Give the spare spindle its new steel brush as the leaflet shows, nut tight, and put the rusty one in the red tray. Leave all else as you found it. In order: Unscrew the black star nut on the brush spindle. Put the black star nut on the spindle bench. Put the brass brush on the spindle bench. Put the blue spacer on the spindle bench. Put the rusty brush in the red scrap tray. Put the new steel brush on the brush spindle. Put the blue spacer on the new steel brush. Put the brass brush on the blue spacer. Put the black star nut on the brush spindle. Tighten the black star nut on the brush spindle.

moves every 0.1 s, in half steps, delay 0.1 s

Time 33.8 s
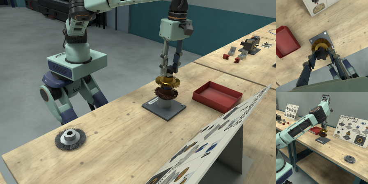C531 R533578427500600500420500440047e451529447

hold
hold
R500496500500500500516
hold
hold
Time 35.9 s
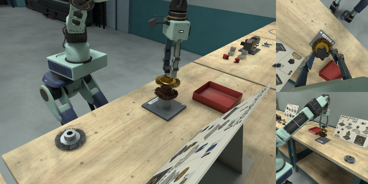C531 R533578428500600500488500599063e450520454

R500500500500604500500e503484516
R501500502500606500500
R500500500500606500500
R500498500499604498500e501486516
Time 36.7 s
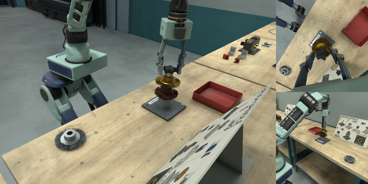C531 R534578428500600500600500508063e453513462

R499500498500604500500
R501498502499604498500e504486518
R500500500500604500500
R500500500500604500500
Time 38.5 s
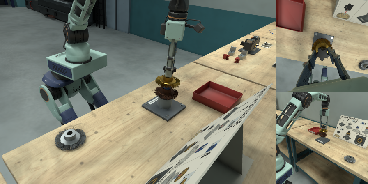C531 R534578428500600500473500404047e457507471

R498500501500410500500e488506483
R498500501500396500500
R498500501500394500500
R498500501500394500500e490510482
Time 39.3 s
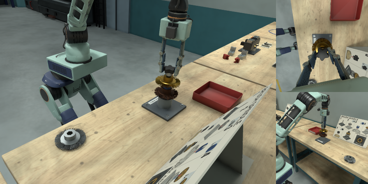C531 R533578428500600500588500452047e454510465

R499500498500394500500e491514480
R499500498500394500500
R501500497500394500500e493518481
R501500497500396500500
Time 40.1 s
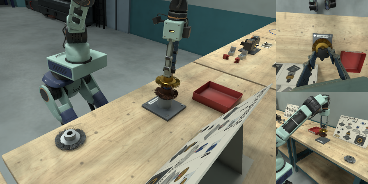C531 R533578427500600500534500594047e451517457

R502498499500396500500e499520484
R502498499499394498500
R502498499500392500500
R503496501498396501500e502518487
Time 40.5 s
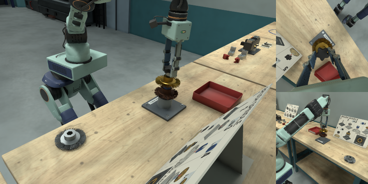C531 R534578427500600500455500589047e451521453

R503496501499396498500
R503496501499396498500
R503496501500396500500e499518490
R501496502500394500500
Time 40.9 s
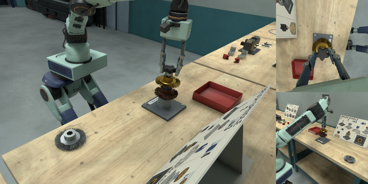C531 R534578428500600500405500530047e451524450

R501496502499394498500e500518487
R501496502499396498500
R501496502500402500500
R500496500499438498500
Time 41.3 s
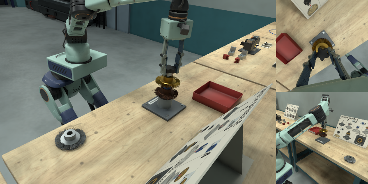C531 R534578428500600500412500452047e451529448

R500496500499480498500
hold
hold
R500496500500500500516
hold
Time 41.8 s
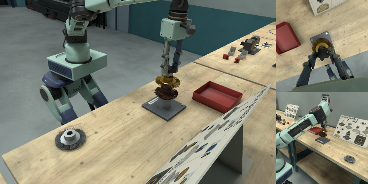C531 R534578428500600500422500437047e451529447

hold
hold
R500502500500508500500
R500500500500544500500e498498501
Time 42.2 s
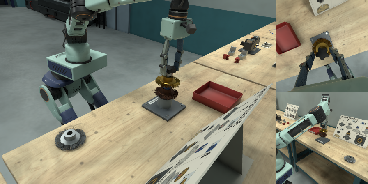C531 R534577428500600500422500437063e451529447

R500500500500582500500
R500500500500600500500
R500500500500604500500e497486510
R500500500500604500500
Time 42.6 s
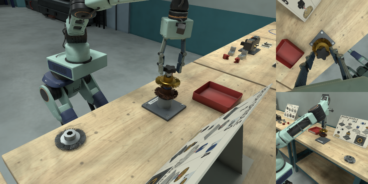C531 R534578428500600500401500485063e451527449

R500502500500604500500
R501500502499604498500e497484510
R500500500501604497500
R499500498502602499500
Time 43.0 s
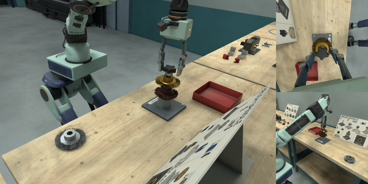C531 R534578428500600499420500560063e451523451

R499500498500604500500
R500500500500602500500e502486512
R499500498502602499500
R500500500502602499500
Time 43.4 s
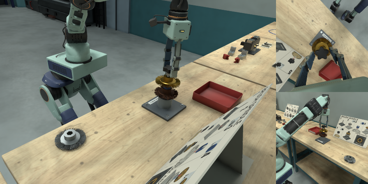C531 R534578428500600500487500599063e451519454

R501498502500600500500e503484516
R500500500500604500500
R499502498500602500500
R500500500500604500500e503488516
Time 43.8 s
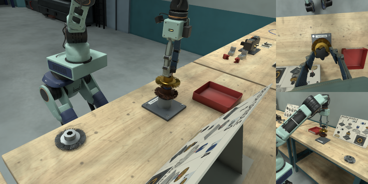C531 R534578428500600500561500579063e452516458

R500500500500602500500
R499500498500604500500
R500500500499604498500e503486516
R500500500499604498500
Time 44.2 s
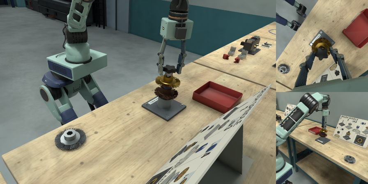C531 R534578428499600500598501522063e453513462

R499500498500598500460
R502498499500564500460
R500500500500530500460
R500500500500510500460
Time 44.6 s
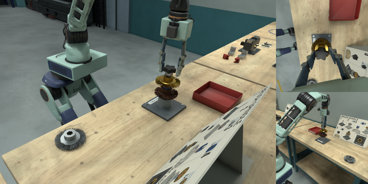C531 R534578428500600500585500448050e455511465

R500500500500502500490
R500500500499500498490
R500500500500498500490
hold
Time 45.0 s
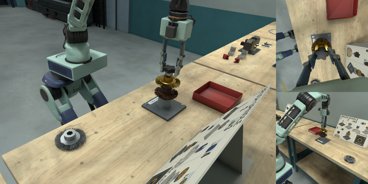C531 R534578428500600500583500444047e455510465

hold
hold
R501500502500456500500e494506487
R501500502500412500500
R501500502500396500500
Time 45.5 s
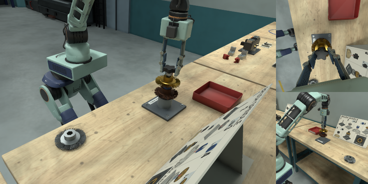C531 R534578428500600500586500448047e454511464

R501500502500396500500
R501500502500396500500e491516480
R501500502500398500500
R501500502500394500500
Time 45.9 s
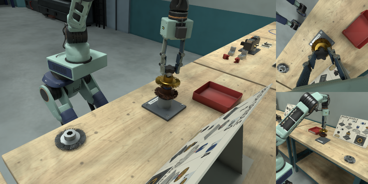C531 R534578428500600500594500533047e453513461

R499500503500396500500e493516481
R499500503500396500500
R498498501500394500500
R498498501498396501500e496516482
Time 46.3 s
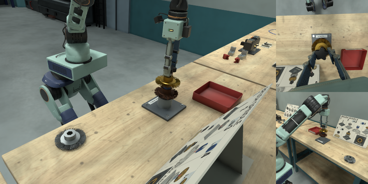C531 R534578428500600500541500591047e451517457

R498498501498396501500
R498496501498394501500
R498496501498396501500e499518484
R499494498498396501500
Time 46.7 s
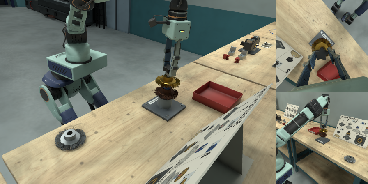C531 R533578428500600500462500593047e450520453

R499494498498398501500
R499492498499396498500
R499492498499396498500e500516487
R499492498499394498500e502520487
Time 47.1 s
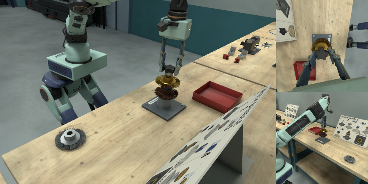C531 R533578428500600500412500547047e450524450

R499496498500404500500e502518489
R501502497498438501500
hold
R498500501500498500500
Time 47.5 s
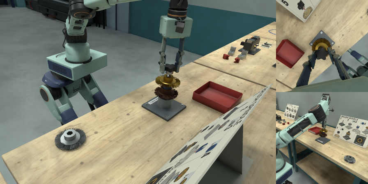C531 R533577427500600500404500473047e450528448

R498500501
hold
hold
R497490499
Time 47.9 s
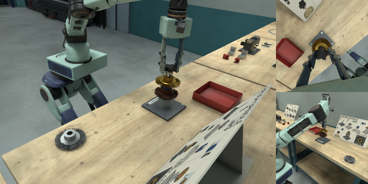C531 R533577428500600500404500472047e450528448

R487482494
R465490485500506500500
R443506471500510500500
R428524463500512500500e429502478
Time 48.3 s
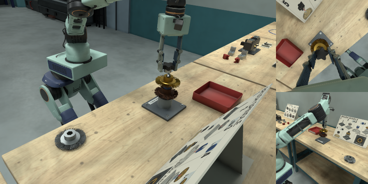C531 R529575426500600500403500474047e447526448

R421538462502514499500e419510475
R422544464503512501500e423512480
R426550464501512502500e429512484
R431560467501512502500e432516487
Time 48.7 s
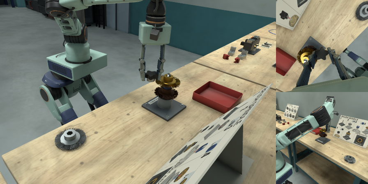C531 R515581419501600500402501482047e430527443

R434566468500510500500e437520488
R444574473500510500500e445526487
R457580479500508500500e457530487
R469580485500504500500e470530487
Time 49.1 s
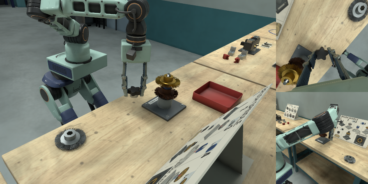C531 R498597411500600500400500492047e416532440

R480572492500502500500e481528488
R492550496500502500500e492522490
R497532499
R500514500
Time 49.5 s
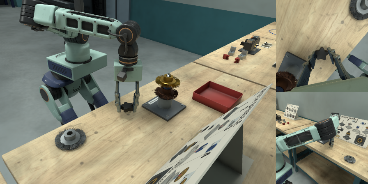C531 R494612409500600500400500494047e411538438

hold
R500498500
hold
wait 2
R500506500
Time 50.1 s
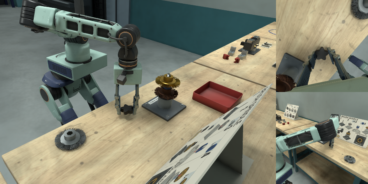C531 R494614409500600500400500494047e411539437

R500514500
R500516500
R500514500
R500512500
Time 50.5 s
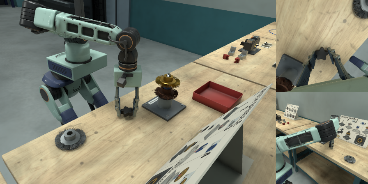C531 R494617409500600500400500494047e411539437

R500508500
hold
hold
R500506500500500500523
hold
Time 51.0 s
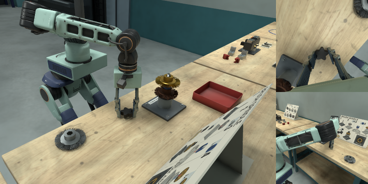C531 R494618409500600500400500494047e411540437

hold
hold
hold
hold
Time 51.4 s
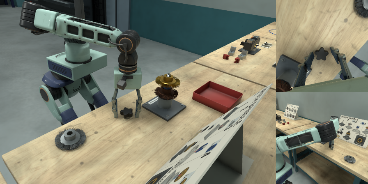C531 R494619409500600500400500494070e411540437

R500492500
R500480500
R500460500
R500436500e499476511
R506416504495496498500e497468516
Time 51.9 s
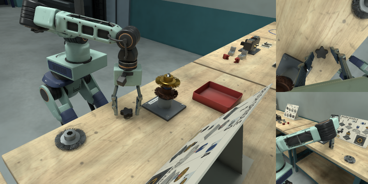C531 R494614409500600500400500494070e411538438

R512402511489490493500e493456523
R521406518484484491494e490454527
R527424524481478488500e485462524
R533442527478476486500e480470522
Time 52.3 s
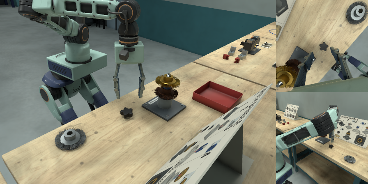C531 R496594411505600493401504487068e409529442

R532456525476476487500
R532466525476476487500
R533472527478476484500
R533478527478476484500
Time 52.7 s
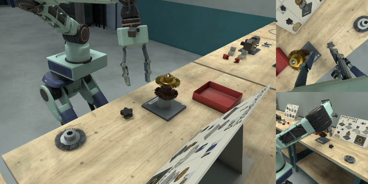C531 R502584416516596479405509470064e405523447

R532484525476478487500
R533486527476478487500e481498507
R533488529476476485500e480502505
R531490528474478486500e480500505
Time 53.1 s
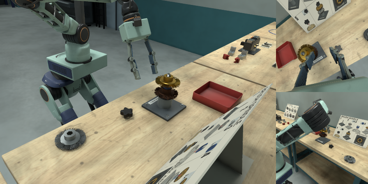C531 R511579423532588464414511450064e401521450

R531492528474478486500
R533494527476478485500
R533494527474478486500
R531494528475480488500
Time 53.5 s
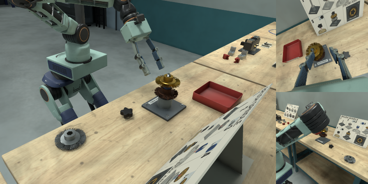C531 R518577428548575455425508434064e397521451

R527496524477484489500
R524498519482486489500
R515498514489490491500
R507498508494494496500
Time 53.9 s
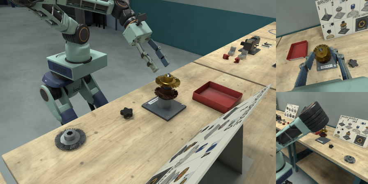C531 R524576434560562449435501424064e397520451

hold
hold
hold
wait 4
R499500498
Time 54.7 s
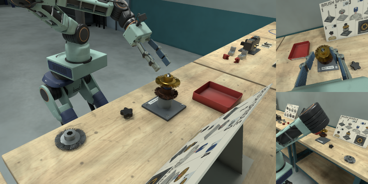C531 R525576435562559449437500423064e397521451

hold
hold
hold
R505504496
R511510490
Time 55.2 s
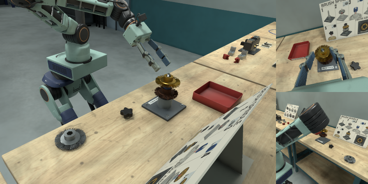C531 R525576434562559449437500423064e397521451

R519518483e520514485
R524524479
R523526480
R518522485
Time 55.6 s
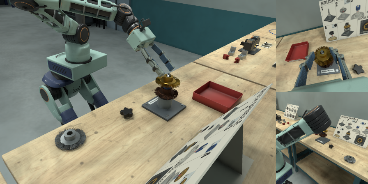C531 R530581430562559449437500423064e401523448

R511518490
R506512494500500500460
R503508497500500500460
R502504499500500500460
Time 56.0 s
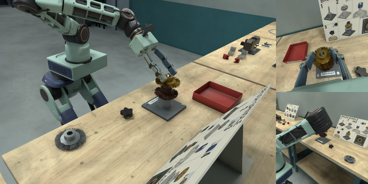C531 R532584428562559449437500423062e404525446

R500502500500500500460
R498500501500500500460
R497500499500500500490
R497502499500500500490
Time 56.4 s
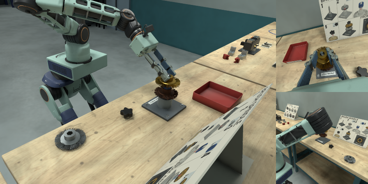C531 R532585428563559449437500422037e404525446

R497502499500502500490
hold
hold
hold
R497492499
